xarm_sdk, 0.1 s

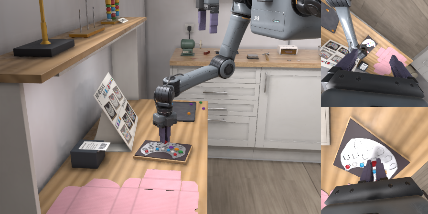R 468 -134 57, 0 0 -100, -98 -21 0, 14. L 315 -57 539, 0 0 -100, 0 100 0, 94. Base. Camera 917 1258 709, -28 -90 -32, -95 30 -1
right.set_servo_cartesian([467.8, -134.4, 57.4, -179.9, -0.2, -77.8])
right.set_gripper_position(127)
left.set_servo_cartesian([315.5, -56.6, 539.4, 179.9, 0.0, 180.0])
left.set_gripper_position(850)
base.move(0.0, 0.0, 0.0)

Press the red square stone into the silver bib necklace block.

right.set_servo_cartesian([469.5, -132.1, 54.4, -179.8, 0.1, -77.5])
right.set_gripper_position(0)
base.move(0.1, 0.2, 0.0)
